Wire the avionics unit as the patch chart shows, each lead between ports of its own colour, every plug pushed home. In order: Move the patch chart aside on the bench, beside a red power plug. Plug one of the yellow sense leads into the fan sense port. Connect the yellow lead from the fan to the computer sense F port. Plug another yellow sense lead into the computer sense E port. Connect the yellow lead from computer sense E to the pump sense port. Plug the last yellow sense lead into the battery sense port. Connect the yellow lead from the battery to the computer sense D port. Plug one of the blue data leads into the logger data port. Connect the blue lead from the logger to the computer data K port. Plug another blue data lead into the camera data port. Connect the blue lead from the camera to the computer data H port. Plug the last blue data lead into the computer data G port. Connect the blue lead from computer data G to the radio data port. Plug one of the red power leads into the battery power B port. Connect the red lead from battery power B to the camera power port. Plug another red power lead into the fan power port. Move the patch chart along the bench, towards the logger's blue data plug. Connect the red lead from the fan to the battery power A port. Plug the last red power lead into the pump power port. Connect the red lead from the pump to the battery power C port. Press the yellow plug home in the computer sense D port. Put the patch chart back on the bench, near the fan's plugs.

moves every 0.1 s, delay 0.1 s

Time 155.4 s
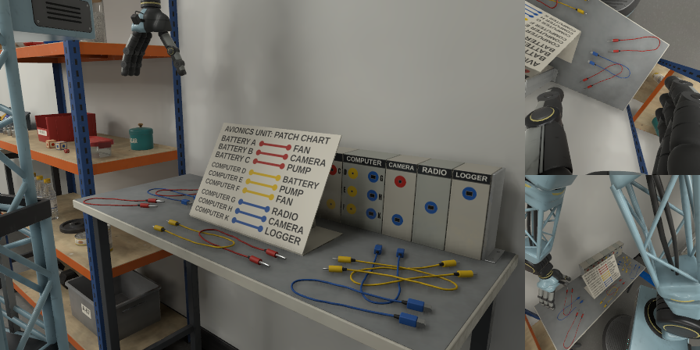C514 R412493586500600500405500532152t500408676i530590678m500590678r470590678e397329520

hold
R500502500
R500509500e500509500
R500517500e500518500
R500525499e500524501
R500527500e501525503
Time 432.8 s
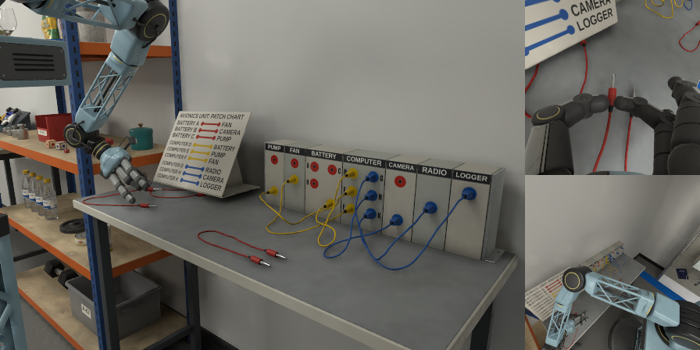C514 R401586577576563485495482402006t500483658i530594676m500512661r470598675e415456550

R505450498t500510494i500501500m500481488e514461492
R506446499t500513492m500478485r500498500e515459490
R506445498500501501500t500515491m500476483e516456487
R506445498500502507500t500517489m500473479e526452479
R506447498500503514500t500518488m500470477e538451469
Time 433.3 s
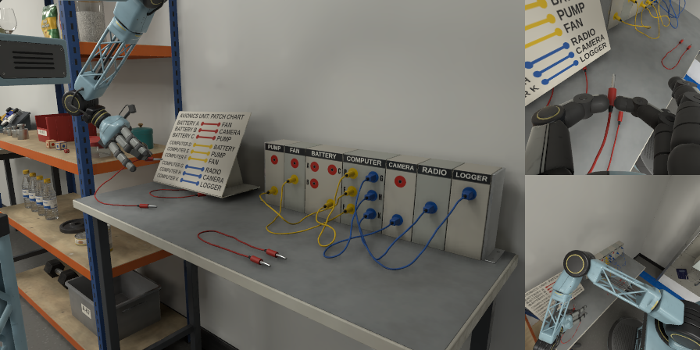C514 R403559576575565486496483402006t500483658i530595676m500512661r470594676e422435546

R508448498500504518500t500520486m500468474e544453461
R509450498500504519500e544458457
R511451497500504519500e546463452
R514451496500504519500e545467449
R520452493500504518500e542470446
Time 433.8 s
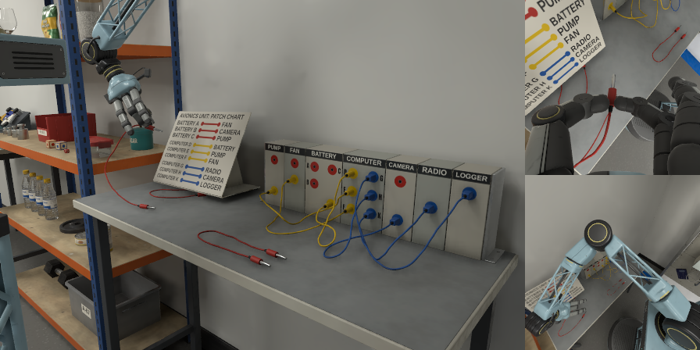C514 R406533575550585483496483402006t500483658i530595676m500512661r470594676e442412526

R526452490500503515500e537472445
R531456487500502510500e530474448
R536461484e522475454
R541469482e517477457
R545476480e516481457
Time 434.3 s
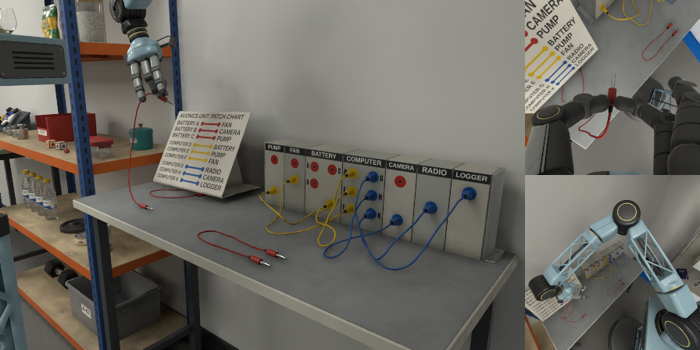C514 R421511568533593483496483402006t500483658i530595676m500512661r470594676e459397499

R548483478e516486458
R550486477e515488458
R550492477e514492460
R550496477e514495460
R550500476501495500500t500518488i500499500m500470476r500500501e514496457
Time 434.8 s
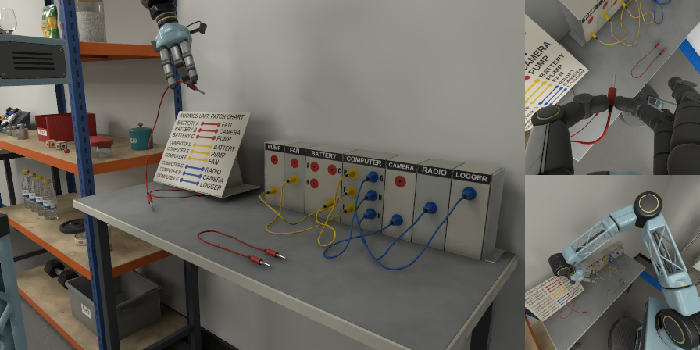C514 R446504557533593482496483402006t500483658i530595676m500512661r470594676e467389477

R550502475502489500500m500470477r500499501e514497452
R549505474503486499500m500470476e514499449
R549508474504486499500t500520486m500468473e513503448
R547513474504487500500r500501500e513506448
R546517473504487501500r500501500e512510448
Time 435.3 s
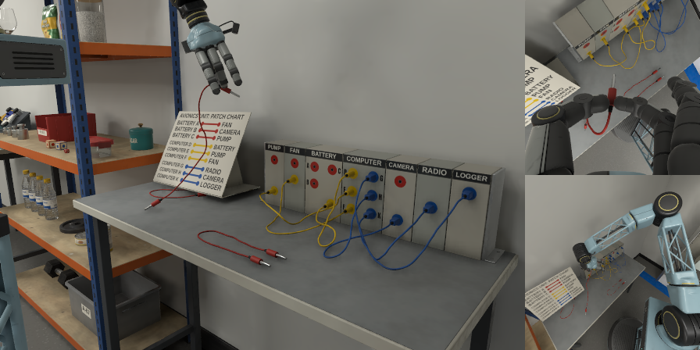C514 R472506544536593493515487402006t500483659i530594676m500512661r470594677e474389452

R544522473504486501500i500501500e512514450
R541526473504486500500e511519452
R536532474504487499500e511522456
R531536476505487497500e510524459
R524538479507487493500e509524464
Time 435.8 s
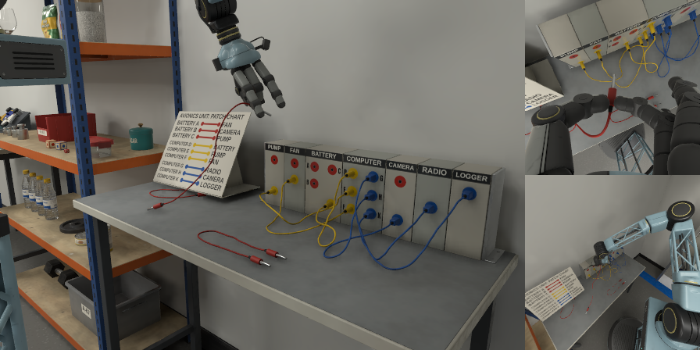C514 R493520531535593508538493408006t500483659i530595676m500512661r470595677e480397427

R518538481509488489500e506520471
R512537483510489488500
R509536485510490489500
R510536487511490490500
R511537488511490490500e508561456
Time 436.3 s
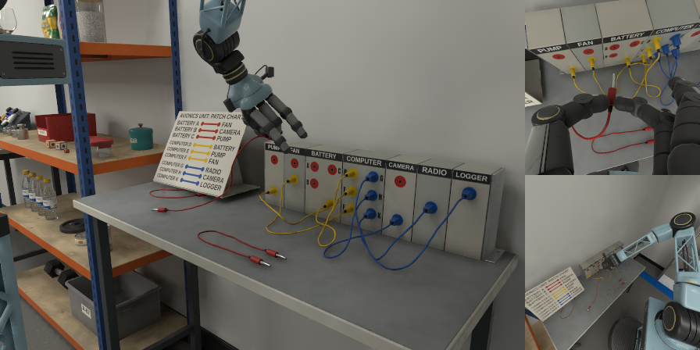C514 R502538522547583529556498417005t500483659i530595676m500512660r470595677e484410411

R511537490512491490500
R513537492512491490500
R515537496512491491500e497563463
R520541503510492494500e497559475
R524542511507493497500e500553490
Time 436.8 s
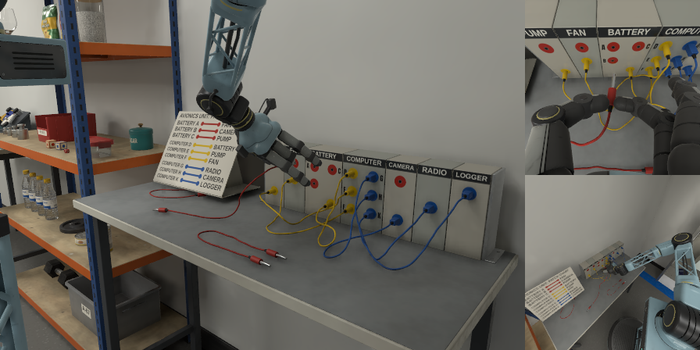C514 R509557519552568552569502428005t500483659i530595676m500512660r470595677e486441390

R526537518e503542506
R523527522e506530518
R519520522e507520522
R514514518e506512519
R508508509e503507510
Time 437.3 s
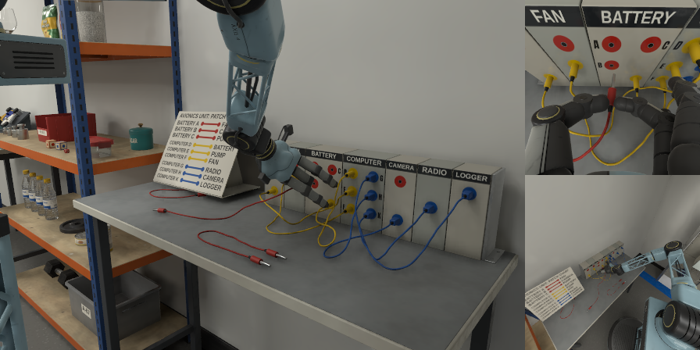C514 R521572528550565557573504431006t500483659i530595676m500512660r470595677e487459393

Rm500469475e501502503
Rt500518488i500499500m500471478r500499500
Rt500515490i500496501m500475482r500497501
R500500501t500512492i500494502m500480486r500495502
Rt500510494i500497501m500484490r500497501
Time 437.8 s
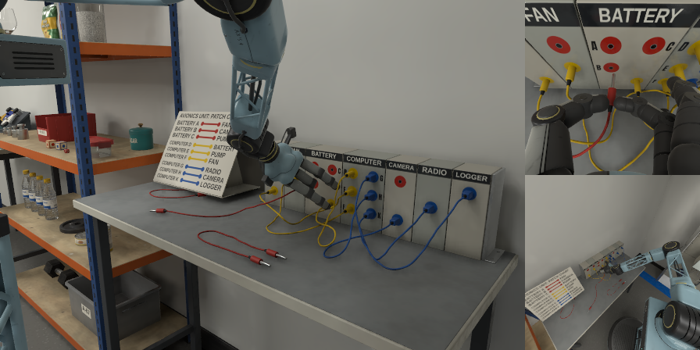C514 R522573529551565557572504431006t500483659i530592677m500512660r470593677e488461396

Ri500501500m500484489r500499500
Ri500503499r500502499
R500500501500499500500
R502500504500497500500i500502499r500503499
R504501506500497500500
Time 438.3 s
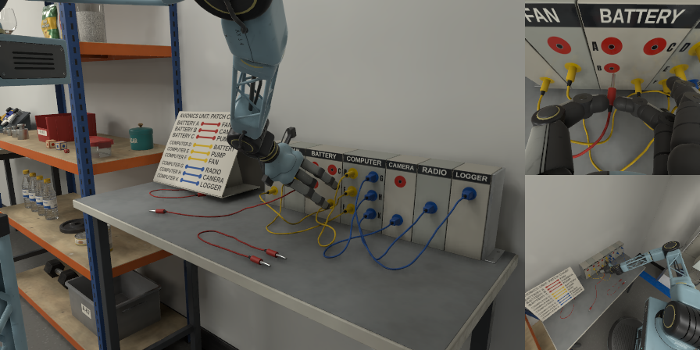C514 R522573530550564558573504432006t500483659i530592677m500512660r470592677e488461396

R504501505500498500500
R503500504
R502499503
R502500504
R503500504
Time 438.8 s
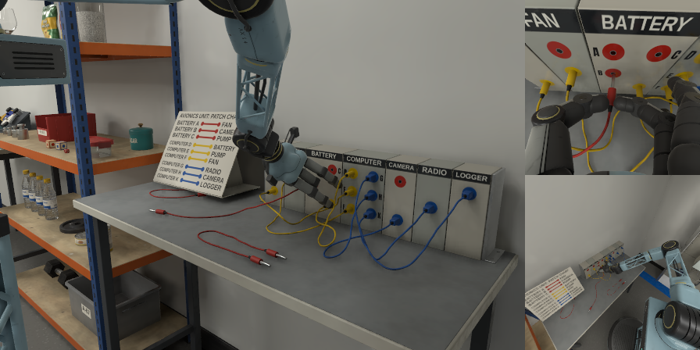C514 R524574532549564559575504434006t500483659i530594676m500512660r470594677e489460398

R504500504
hold
hold
hold
R500500500506501495500e494524485
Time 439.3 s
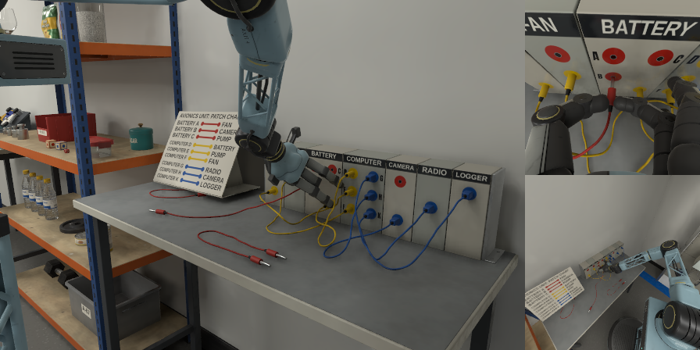C514 R525574533549564559575504434006t500483659i530594676m500512660r470594677e489460399

R500500500511501490500e488544474
R500500500514502488500t500511493i500501500m500482488r500501499e483557471
R501499501514502487500t500513491m500479486e482555476
R501500503515502487500t500515490m500476483e481555481
R502500503515502487500t500517489m500474481e480554486
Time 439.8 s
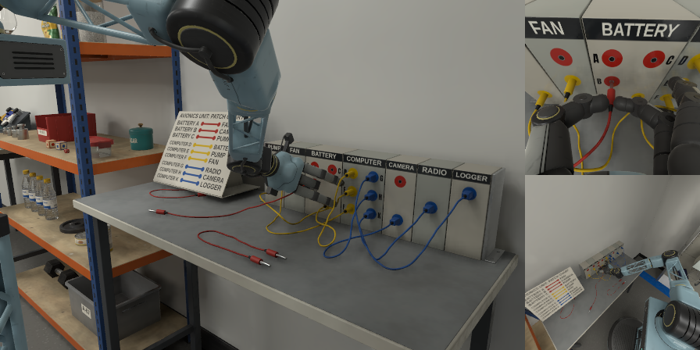C514 R526573534559544568574504433006t500483659i530595676m500512660r470594676e484478390

R504500504515503487500t500521486m500470478e477557489
R505501506514502487500t500522485m500468476e479551496
R505501507510501491500e490529504
R506499508e502506510
R509499510
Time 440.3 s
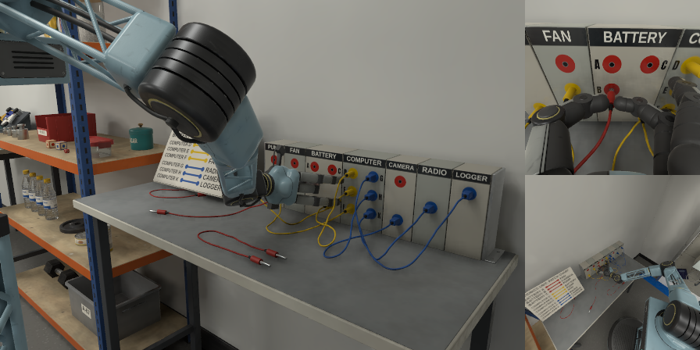C514 R527573535567518572573504431006t500483659i530595676m500512660r470595676e476500387

R510499512
R511500512
R509499510
R508499509
hold
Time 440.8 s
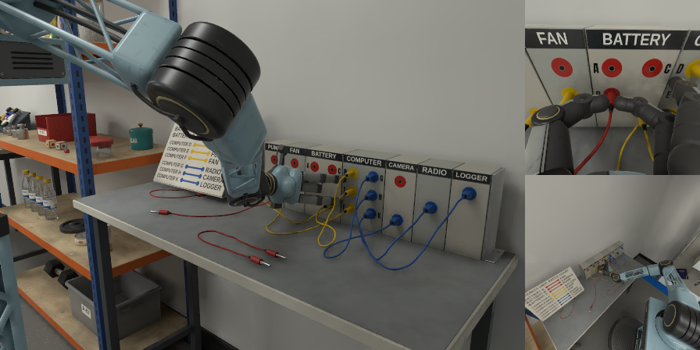C514 R529573538567518572572504431006t500483658i530595676m500512660r470595676e478499390

hold
R504499504
R501499501
R500499501t500516489i500508496m500476483r500507497
R500499501500500500500t500504496i500517491m500494494r500519489
Rt500495499i500522487m500507499r500523486
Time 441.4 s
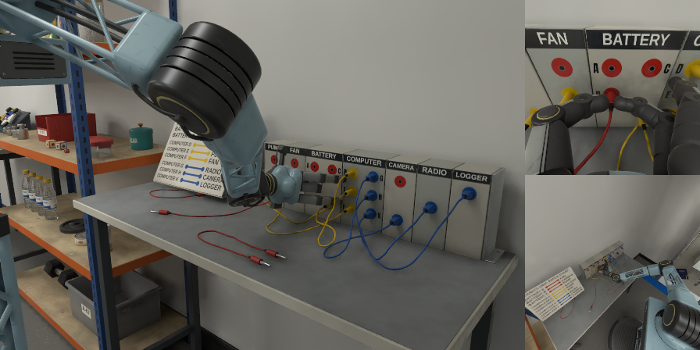C514 R529573537567517572572504431006t500483659i530596675m500512660r470597675e477499390

Rt500493499i500522485m500510500r500521486
Rt500492501m500510501r500518486
R500500500t500496500m500505501r500513488
Rt500499500m500501500r500509491
R498500499i500503497m500499500r500506493
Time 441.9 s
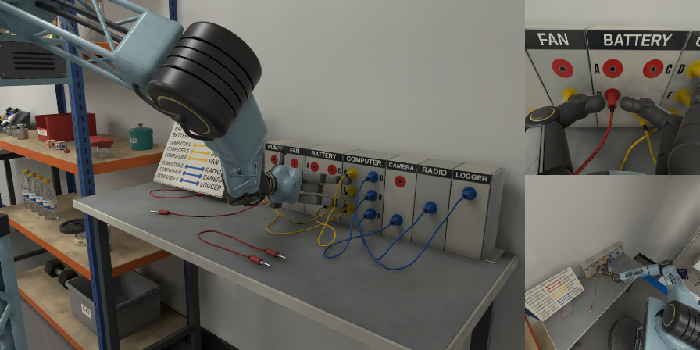C514 R529573538567518572573505431022t500477658i530623659m500522660r470625656e478499390

R490499494r500506494
R481498489499500500500r500506494
R474494486495500504500i500501499r500505495
R473490485491500508500r500501499
R473488486488500511500r500499501
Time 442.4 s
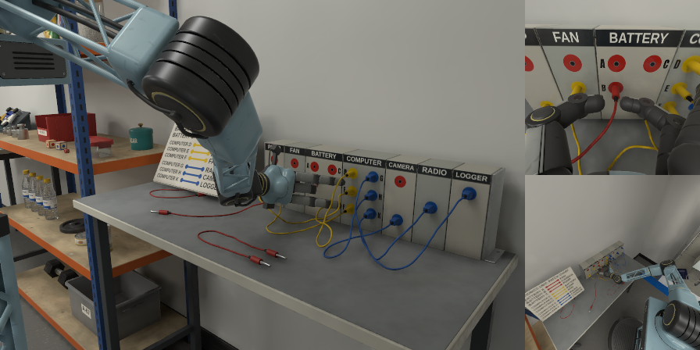C514 R523572534566521572573504432021t500477658i530624657m500521660r470630651e477496386

R475489486487500511500r500498502
R483492492491500507500r500496504
Ri500500501r500496504
R499501500499501501500r500496504
R501500500r500498502
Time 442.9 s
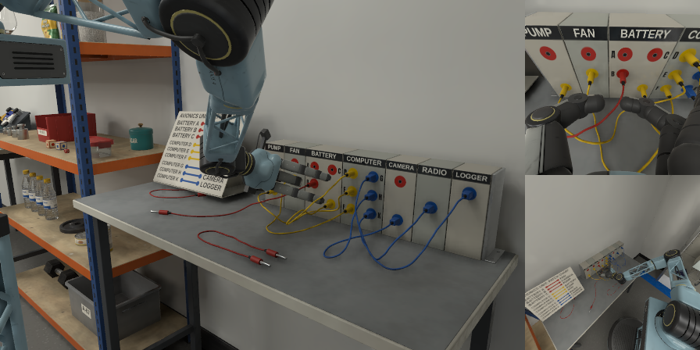C514 R513568529562540568573504432021t500477658i530626656m500521660r470627655e483475387

hold
hold
hold
Ri500501499
R495497499t500499500m500501500
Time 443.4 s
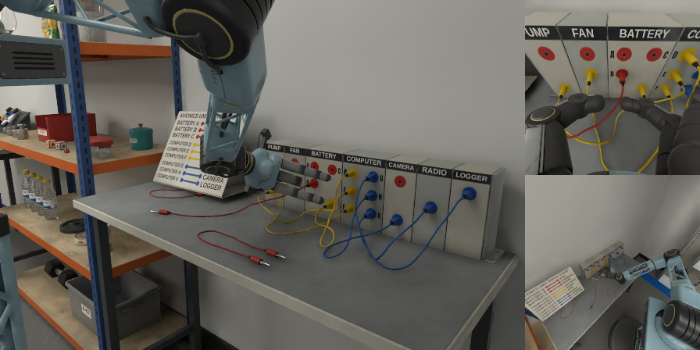C514 R513568529562541567572504431021t500477658i530624658m500521660r470625657e484475387

R483492497
R470487494i500502498e497498492
R459482492t500499500m500501500e497496490
R453480491e497497491
R449481493e498501493
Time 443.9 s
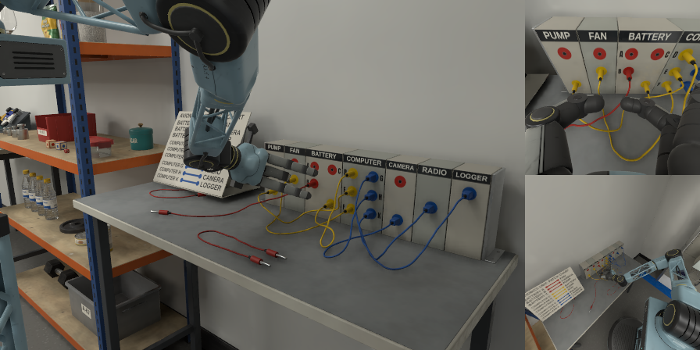C514 R502564527562541567572504431023t500476658i530623659m500522660r470625657e483474385

R450485495500498500500
R456490498499494500500
R464496501498489500500
R473500503498485500500
R479502503497481500500
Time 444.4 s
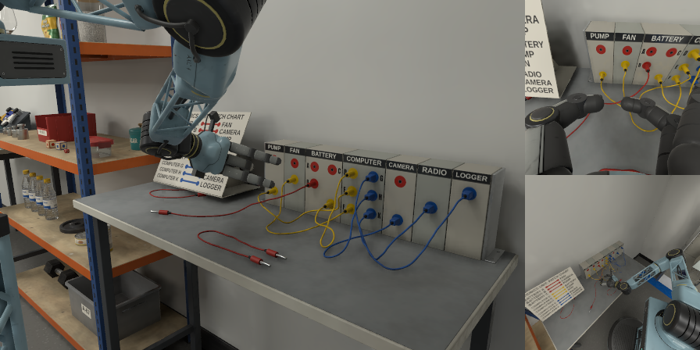C514 R479557525557542571577503437024t500475658i530623659m500523660r470625657e482472383

R482503503497480500500
R483504504497480500500e500476497
R483506505496480500500e500480498
R484507506496479499500
R483507506497479499500
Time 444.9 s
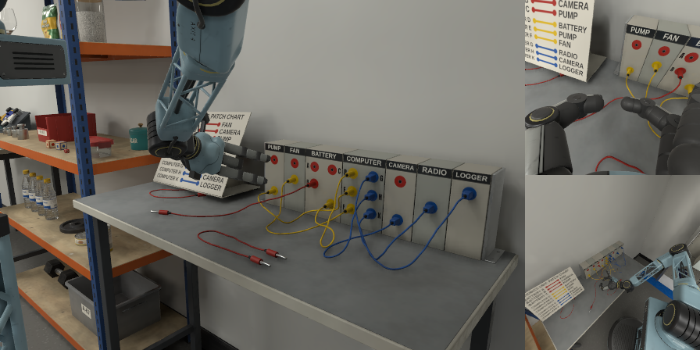C514 R468559527532546583594500465024t500475658i530623659m500523660r470625657e483460382

R484508507497480499500
R485508507497480499500
R485509508497480498500
R485510507497480498500
R485510508497480498500
